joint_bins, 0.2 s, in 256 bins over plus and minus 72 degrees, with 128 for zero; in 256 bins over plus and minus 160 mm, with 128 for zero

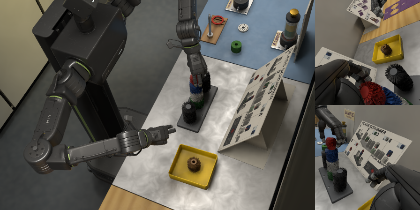R joints 112 79 -107 115 123 -53 4, 436 -223 232, -27 42 -86, 84 55 1, 74, tips 12 -4 105, 20 82 106, 5 83 106, -8 34 55, -18 33 50. L joints 129 36 -124 118 95 -36 31, 464 42 221, -1 1 -100, -65 76 1, 50, tips 13 -8 105, 20 -70 106, 6 -71 106, -9 -34 56, -18 -33 50. Torso joints 741. Base. Camera 889 -799 1555, -32 43 -84, 90 42 -13

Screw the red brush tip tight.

128 128 128 128 128 128 128 234 128 128 128 128 128 128 128 128 128 128 128 128 128 128 128 131 117 129 131 115 108 180 157 128 128 128 128 128 128 128 128 128 128 128 128 128 128 128 128 128 128 128
